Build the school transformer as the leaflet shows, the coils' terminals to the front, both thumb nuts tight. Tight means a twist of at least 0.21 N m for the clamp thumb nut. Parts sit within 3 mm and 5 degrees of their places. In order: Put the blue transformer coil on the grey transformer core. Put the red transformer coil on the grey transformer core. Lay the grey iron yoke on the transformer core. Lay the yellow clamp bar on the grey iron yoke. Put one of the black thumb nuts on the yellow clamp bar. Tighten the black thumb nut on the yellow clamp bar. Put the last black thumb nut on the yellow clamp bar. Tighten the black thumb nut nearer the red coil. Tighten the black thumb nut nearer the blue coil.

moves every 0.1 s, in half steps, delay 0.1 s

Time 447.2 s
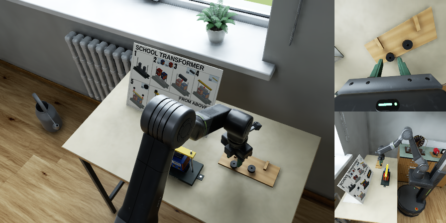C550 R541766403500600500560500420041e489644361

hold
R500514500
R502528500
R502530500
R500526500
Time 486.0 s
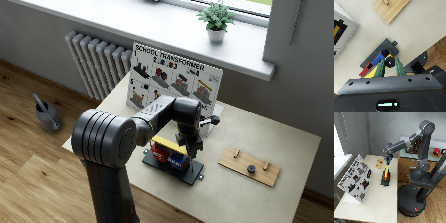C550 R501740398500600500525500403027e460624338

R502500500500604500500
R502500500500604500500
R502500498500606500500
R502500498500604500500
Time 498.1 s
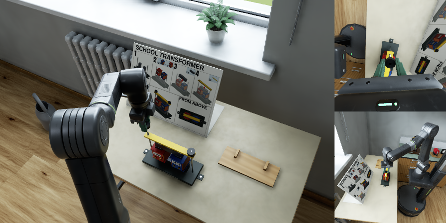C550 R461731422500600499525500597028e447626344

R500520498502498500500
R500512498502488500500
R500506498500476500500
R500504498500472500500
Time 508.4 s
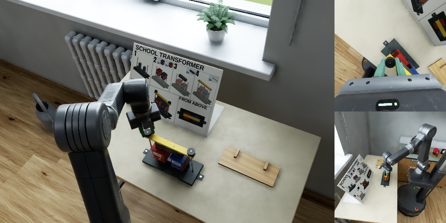C550 R462739422500600500597500525027e447627348

R500500498502606500500
R500500498502606500500
R500500498502606500500
R500500498502606500500
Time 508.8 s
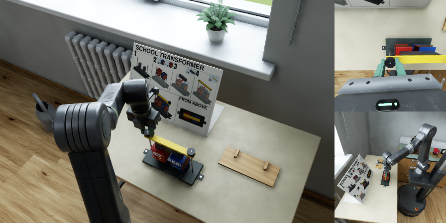C550 R462739422500600500579500439027e447627347

R500500498502606500500
R500500498502608500500
R500500498502608500500
R500500498502606500500
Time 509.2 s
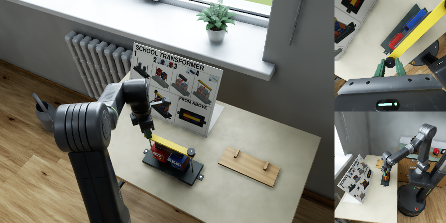C550 R462739422500600500509500400027e447627348

R500500498502606500500
R502500498502606498500
R502500498502606498500
R500500498502604500500
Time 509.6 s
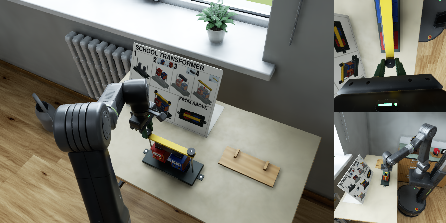C550 R462739422500600500442500418027e447627348

R500500498502596498500
R500500498500580498500
R500500498500546500500
hold
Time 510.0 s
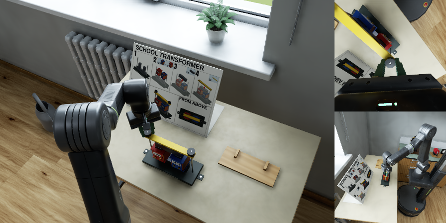C550 R462739422500600500404500471027e447627348

R500500498500502498500
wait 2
R501500496500500500514
R501500496500500500509
hold
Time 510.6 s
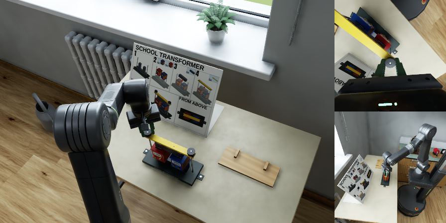C550 R462739422500600500404500473028e447627348

hold
hold
hold
R500498500500494500500
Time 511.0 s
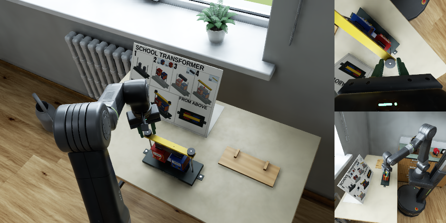C550 R462740422500600500404500473036e447627348

R500498500500466500500
R500498498500434500500
R501498496500412500500
R500498498500400500500
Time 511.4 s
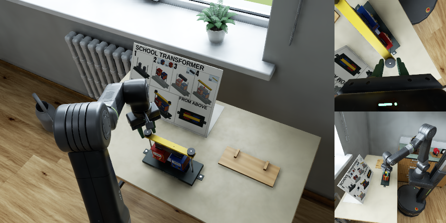C550 R462739422500600500414500449036e447627348

R500500498500394500500
R500500498500394500500
R500498498500394500500
R500498498500394500500
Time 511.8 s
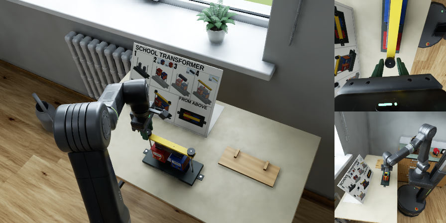C550 R462740422500600500485500401036e447627348

R500498498500394500500
R500500498500394500500
R502500498500394500500
R502498498500394500500
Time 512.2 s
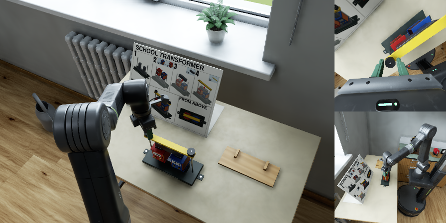C550 R462740422500600501562500421036e447627347

R500498498500394500500
R498498498500394498500
R500500498500394498500
R501500496498394500500
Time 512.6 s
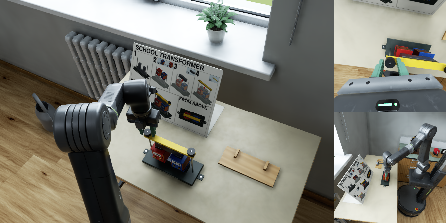C550 R462739422500600501598500481036e447627347

R501498496498394500500
R500498498500394500500
R500498498500394500500
R500500498500394500500
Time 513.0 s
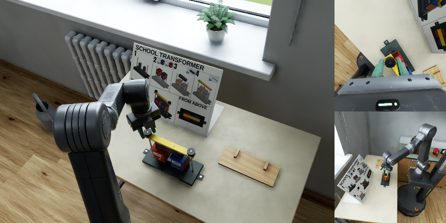C550 R462739422500600500575500566036e447627347

R500500498500392500500
R500498498500394498500
R500498498500394498500
R500498498500394500500
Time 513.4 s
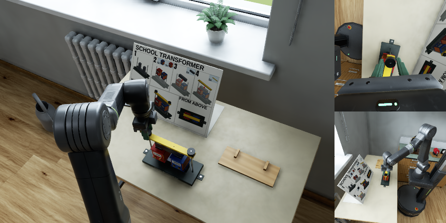C550 R462739422501600501504499600036e447627347

R500498498500394500500
R500498498500396500500
R500500498500404500500
R500500498500420500500
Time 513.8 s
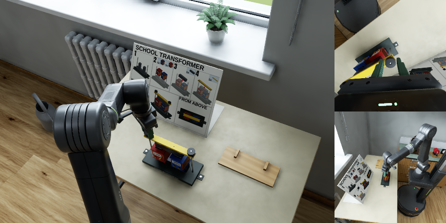C550 R462739422500600501438500578036e447627347

R500498498500454500500
R500498498
R500498498500498500500
R500500498500500500464
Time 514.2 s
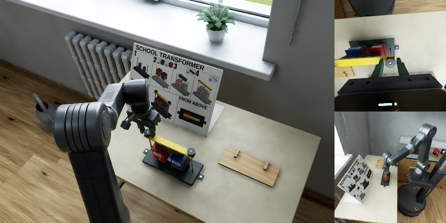C550 R462739422500600500413500549036e447627347

hold
hold
R500498498
hold
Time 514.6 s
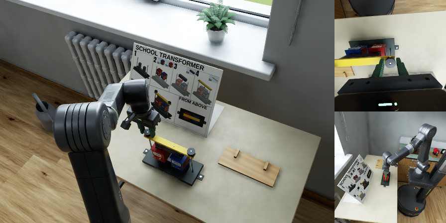C550 R462740422500600500413500549027e447627348

hold
R500498498500506500500
R500498498500534500500
R500498498502566500500
R500498498502588500500
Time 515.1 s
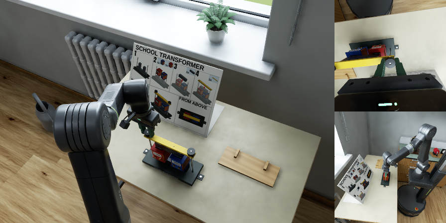C550 R462740422500600500419500559027e447627348

R500498498500600500500
R500498498500606500500
R500498498502606500500
R500498498502606500500
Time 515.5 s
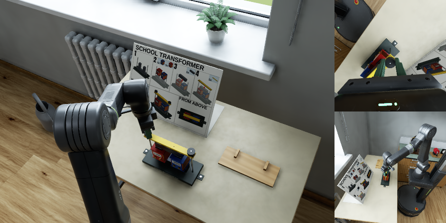C550 R462740422500600500489500599027e447627348

R500498498502606500500
R500498498502606500500
R500498498502606500500
R500498498502606500500
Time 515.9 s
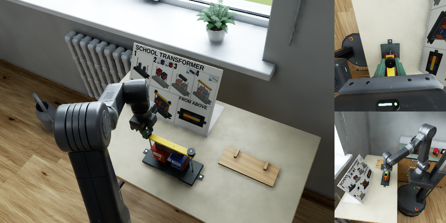C550 R462740422500600500565500576027e447627348

R500498498502608500500
R500498498502608498500
R500498498502606498500
R500498498502606500500
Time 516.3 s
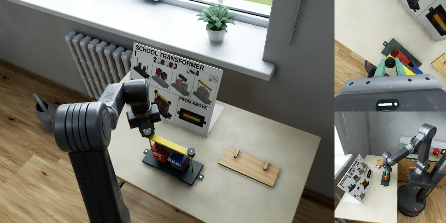C550 R462740422500600500599500515027e447627348

R500498498502606500500
R500498498502606500500
R500498498502606500500
R500498498502606500500
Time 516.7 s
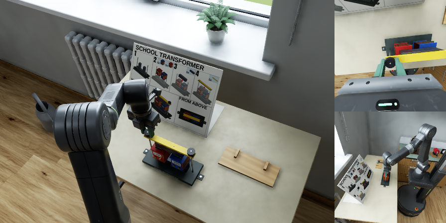C550 R462740422500600500572500431027e447627348

R500498498502606500500
R500498498502606500500
R500498498502608500500
R500498498502608498500
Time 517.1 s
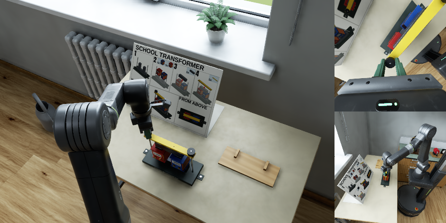C550 R462740422500600500499500400027e447627348

R500498498502606498500
R500498498502606498500
R500498498502604498500
R500498498502594498500
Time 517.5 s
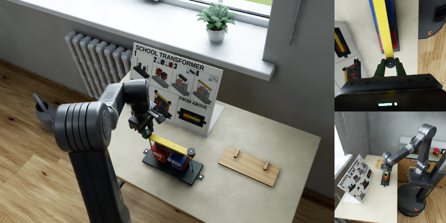C550 R462740422500600500427500432027e447627348

R500498498502580498500
R500498498502548498500
hold
hold
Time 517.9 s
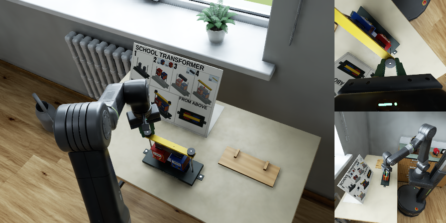C550 R462740422500600500404500473027e447627348

hold
R500498498500500498514
R500498498500500498509
hold
hold
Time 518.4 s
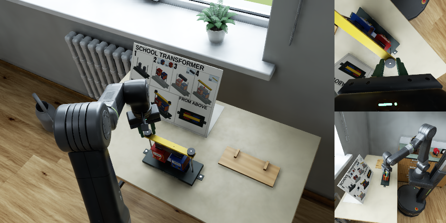C550 R462740422500600500404500474041e447627348

R500500498500482500500
R500500498500448500500
R503498497500420500500
R501498496500404500500
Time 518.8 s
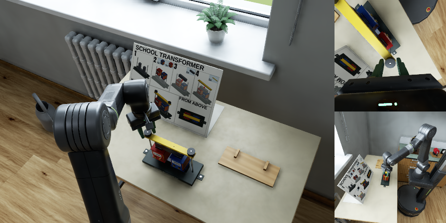C550 R462740422500600500419501442036e447627348

R500498498500398500500
R500498498500394500500
R500498498500394500500
R500498498500394500500
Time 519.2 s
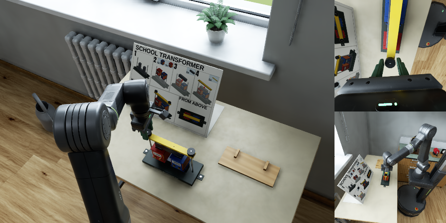C550 R462740422500600501485501401036e447627347

R500500498500394500500
R500500498500394500500
R500498498500394498500
R500498498500394498500
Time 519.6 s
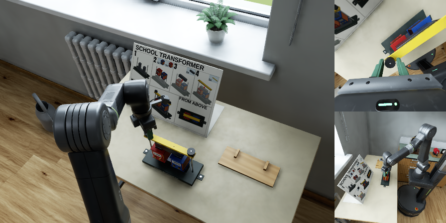C550 R462740422500600501553501415036e447627348

R500498498498394500500
R500498498498394500500
R500498498500394500500
R500498498500394500500
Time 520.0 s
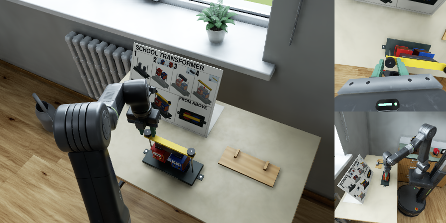C550 R462740422500600501600500491036e447627347

R500500498500394500500
R500500498500394498500
R500498498500394498500
R500498498500394500500
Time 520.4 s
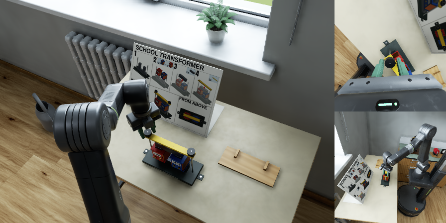C550 R462740422501600501581499558036e447627348

R500498498500394500500
R500498498500394500500
R501498496500392498500
R500498498500392498500
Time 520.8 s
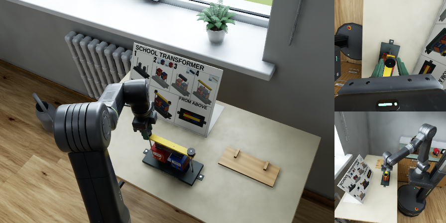C550 R462740422500600501514499599036e447627347

R500498498498394500500
R500500498498394500500
R500500498500400500500
R500498498500412500500
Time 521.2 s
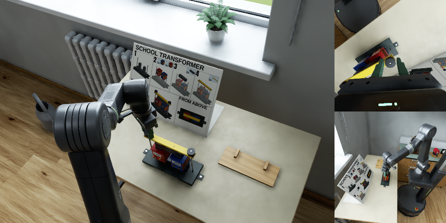C550 R462740422500600500431500572036e447627348

R500498498500436500500
R500498498500470500500
hold
hold
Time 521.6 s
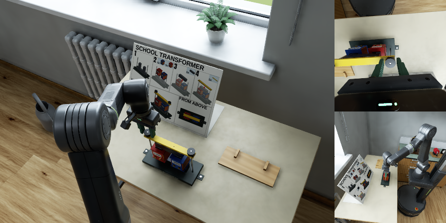C550 R462739422501600500413501549036e447627348

R500498498502502500464
hold
R500500498500500500500
R500500498
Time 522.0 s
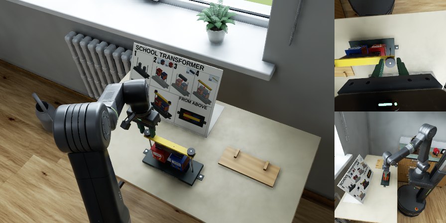C550 R462739422500600501413500549028e447627347

hold
hold
R500500498500518500500
R500500498500550500500
R500500498500578500500
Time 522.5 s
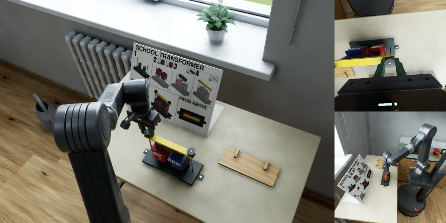C550 R462739422500600501416500554027e447627347

R500500498500596500500
R500500498502604500500
R500500498502606500500
R500500498502606500500
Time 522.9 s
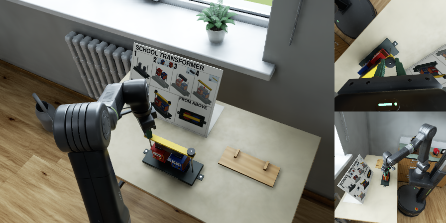C550 R462739422501600500479500598027e447627348

R500500498502606500500
R500500498502606500500
R500500498502608500500
R500500498502608500500
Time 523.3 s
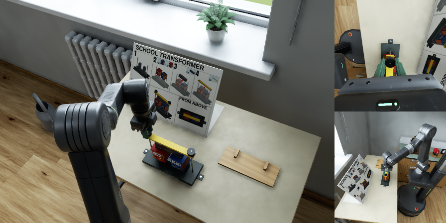C550 R462739422500600500557500582027e447627348

R500500498502606500500
R500500498502606500500
R500500498502606500500
R500500498502606500500
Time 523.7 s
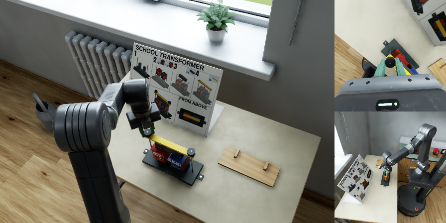C550 R462740422500600500599500515027e447627348

R500500498502606498500
R500500498502606498500
R500500498502606500500
R500500498502606500500
